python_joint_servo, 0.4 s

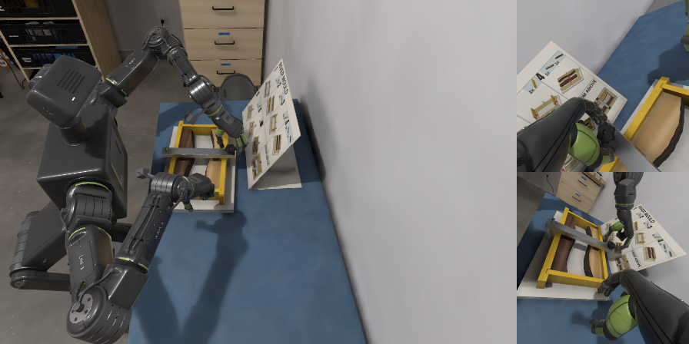R joints 144 73 -118 138 109 -60 15, 320 -179 125, 0 0 -100, 65 76 0, 49, tips 15 15 125, 24 79 125, 7 79 125, -10 40 66, -21 39 59. L joints 119 33 -104 111 87 -56 48, 461 30 109, -1 0 -100, -82 58 1, 48, tips 15 -15 124, 23 -78 125, 6 -78 125, -10 -40 66, -21 -39 60. Torso joints 281. Base. Camera 334 -766 946, 18 61 -77, 97 -24 4
right.servo_j([2.517, 1.272, -2.061, 2.405, 1.896, -1.043, 0.268])
right.gripper.move(0.049)
right.move_thumb(0.015, 0.015, 0.125)
right.move_index(0.024, 0.079, 0.125)
right.move_middle(0.007, 0.079, 0.125)
right.move_ring(-0.010, 0.040, 0.066)
right.move_little(-0.021, 0.039, 0.059)
left.servo_j([2.076, 0.582, -1.820, 1.938, 1.519, -0.985, 0.832])
left.gripper.move(0.048)
left.move_thumb(0.015, -0.015, 0.124)
left.move_index(0.023, -0.078, 0.125)
left.move_middle(0.006, -0.078, 0.125)
left.move_ring(-0.010, -0.040, 0.066)
left.move_little(-0.021, -0.039, 0.060)
torso.move(0.281)
base.move(0.000, 0.000, 0.000)

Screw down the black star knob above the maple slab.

right.servo_j([2.520, 1.272, -2.058, 2.403, 1.900, -1.046, 0.267])
right.move_index(0.023, 0.079, 0.125)
right.move_middle(0.007, 0.078, 0.125)
right.move_little(-0.021, 0.039, 0.060)
left.servo_j([2.200, 0.338, -1.904, 1.916, 1.451, -1.354, 1.734])
left.move_index(0.024, -0.078, 0.125)
torso.move(0.280)
